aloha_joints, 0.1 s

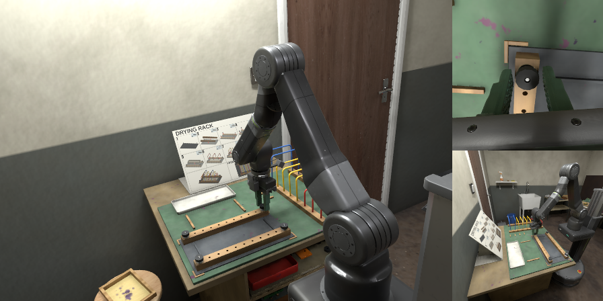R joints -6 44 95 0 41 -93, 525 -13 57, 0 0 -100, -99 -16 0, 33. Torso joints 459. Base. Camera -362 469 690, 86 -35 -37, -41 -91 -10
[-0.110, 0.760, 1.661, 0.007, 0.722, -1.622, 0.30, 0.459, 0.000, 0.000, 0.000]

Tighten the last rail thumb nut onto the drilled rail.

[-0.111, 0.761, 1.664, 0.001, 0.713, -2.096, 0.30, 0.459, 0.000, 0.000, 0.000]
